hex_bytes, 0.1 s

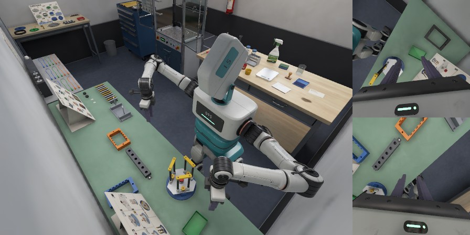R -168 825 818, 0 100 0, 22 0 98, 37. L 150 804 308, -1 100 0, -9 0 -100, 70. Base. Camera 1935, 0 71 70, 100 0 0

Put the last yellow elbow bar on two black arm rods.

800800800800800800B6580080080080080080074A800800800
